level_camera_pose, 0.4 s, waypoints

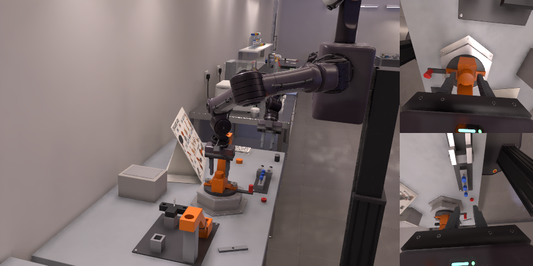R 328 544 1617, -17 82 -54, 96 1 -28, 31. L 98 574 1361, 4 99 13, -96 0 28, 50. Base. Camera 1525, 1 29 96, 100 -4 0
R582636654483582446596501472031 L525643590504599513404500528050 B500500500

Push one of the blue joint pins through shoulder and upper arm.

R580642650 L525633586504599515404500528055
